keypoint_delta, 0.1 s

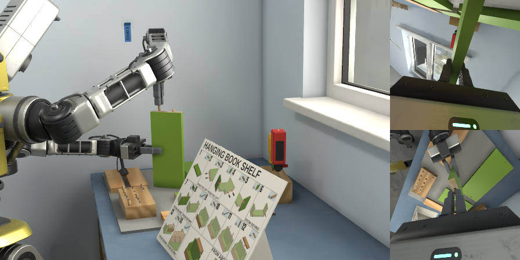R -128 306 1812, 0 100 0, 45 0 89, 6. L -133 472 1814, 95 -2 -31, 31 0 95, 18. Base. Camera 613, -1 22 98, 100 3 0

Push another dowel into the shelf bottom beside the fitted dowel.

R500507500503500505497500495 L500501500495501483506501516 B500500500
